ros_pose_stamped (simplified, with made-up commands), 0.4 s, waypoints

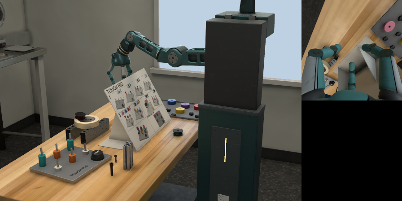R 156 661 194, 0 1 -100, 22 -97 -1, 62, tips 0 -39 153, 34 20 153, -34 20 153. Base. Camera -1653 -437 780, 85 43 -31, 45 -89 -1
pose: {position: {x: 0.1559, y: 0.6612, z: 0.1940}, orientation: {x: -0.994, y: -0.113, z: -0.001, w: 0.006}}
gripper: {position: 0.0619}
thumb: {thumb_x: 0.0000, thumb_y: -0.0393, thumb_z: 0.1527}
index: {index_x: 0.0339, index_y: 0.0196, index_z: 0.1526}
middle: {middle_x: -0.0341, middle_y: 0.0197, middle_z: 0.1525}
base: {forward: 0.0000, left: 0.0000, turn_left: 0.000}

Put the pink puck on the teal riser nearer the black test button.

pose: {position: {x: 0.3082, y: 0.6333, z: 0.1417}, orientation: {x: -0.998, y: 0.054, z: -0.009, w: 0.028}}
gripper: {position: 0.0623}
thumb: {thumb_x: 0.0000, thumb_y: -0.0394, thumb_z: 0.1526}
index: {index_x: 0.0336, index_y: 0.0194, index_z: 0.1525}
middle: {middle_x: -0.0340, middle_y: 0.0195, middle_z: 0.1524}
base: {forward: 0.0002, left: 0.0000, turn_left: 0.000}
